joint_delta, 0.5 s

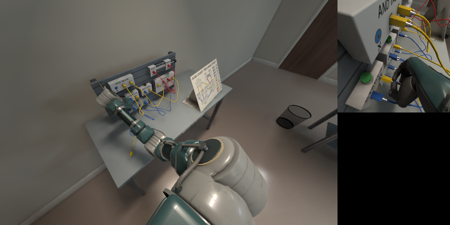R joints 37 8 -5 80 -22 -99 104, 658 -279 920, 46 9 -88, -15 -97 -18, 0, tips 16 37 106, 19 53 108, 7 43 68, -10 41 61, -21 40 55. Torso joints 731. Base. Head -51 48. Camera 96 -64 1451, 42 -52 -74, -78 -63 0

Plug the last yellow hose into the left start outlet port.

R517496497476499514504500t504514493i504485491m500501498r499501498l500501498 B501500501
